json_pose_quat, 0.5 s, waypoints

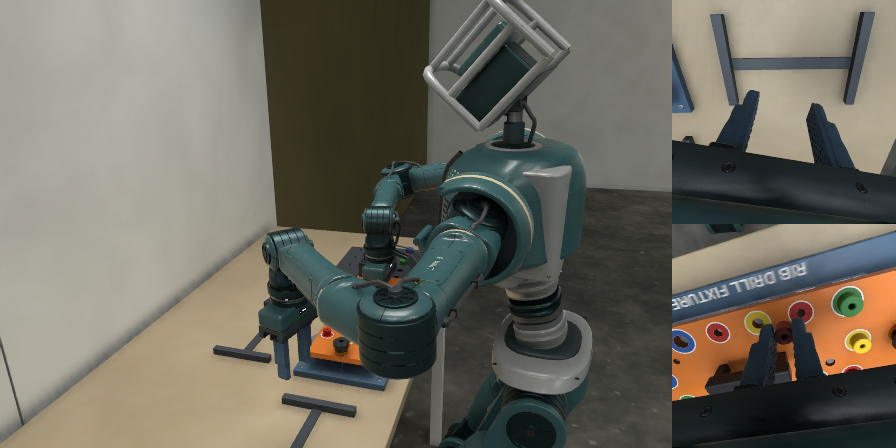R 286 19 102, -1 -1 -100, -10 100 -1, 16. L 304 366 167, 0 0 -100, 12 99 0, 47. Base. Camera -129 1049 699, 42 -84 -34, -90 -44 -4
{"right": {"position": [0.286, 0.019, 0.102], "rotation": [0.005, 0.048, -0.999, 0.004], "gripper": 0.016}, "left": {"position": [0.304, 0.366, 0.167], "rotation": [0.002, 0.058, 0.998, -0.002], "gripper": 0.047}, "base": [0.000, 0.000, 0.000]}

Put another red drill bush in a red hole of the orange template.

{"right": {"position": [0.285, 0.037, 0.087], "rotation": [0.005, 0.057, -0.998, 0.000], "gripper": 0.007}}
